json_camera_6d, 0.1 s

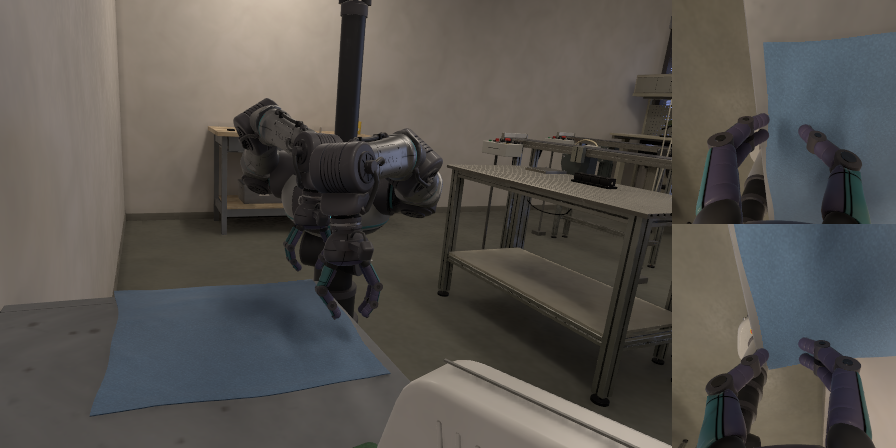R -44 61 754, -10 98 18, -93 -3 -36, 24, tips 0 -18 96, 8 17 96, -8 17 96. L 17 104 590, 5 99 13, -97 8 -23, 24, tips 0 18 96, 8 -17 97, -8 -17 97. Camera 1193, 6 -97 -24
{"right": {"position": [-0.044, 0.061, 0.754], "rotation": [0.348, 0.201, -0.916, -0.932, -0.030, -0.361], "gripper": 0.024, "thumb": [0.000, -0.018, 0.096], "index": [0.008, 0.017, 0.096], "middle": [-0.008, 0.017, 0.096]}, "left": {"position": [0.017, 0.104, 0.590], "rotation": [0.236, 0.119, -0.964, -0.970, 0.080, -0.228], "gripper": 0.024, "thumb": [0.000, 0.018, 0.096], "index": [0.008, -0.017, 0.097], "middle": [-0.008, -0.017, 0.097]}}

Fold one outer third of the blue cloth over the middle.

{"right": {"position": [-0.045, 0.074, 0.758], "rotation": [0.339, 0.218, -0.915, -0.934, -0.035, -0.355], "gripper": 0.024, "thumb": [0.000, -0.018, 0.096], "index": [0.008, 0.017, 0.097], "middle": [-0.008, 0.017, 0.097]}, "left": {"position": [0.017, 0.116, 0.594], "rotation": [0.227, 0.147, -0.963, -0.973, 0.078, -0.218], "gripper": 0.024, "thumb": [0.000, 0.018, 0.096], "index": [0.008, -0.017, 0.097], "middle": [-0.008, -0.017, 0.097]}}
